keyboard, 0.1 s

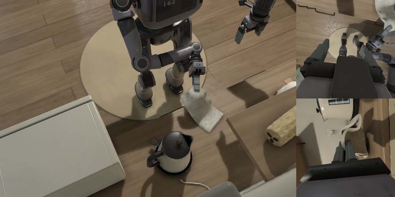R 213 1170 626, -3 21 -98, -12 97 21, 9. L 421 955 771, 0 100 0, -91 0 -42, 94. Camera 2121, -2 90 44, 100 2 0

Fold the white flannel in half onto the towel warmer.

R> r15 s4 i6 q2 j3 x3
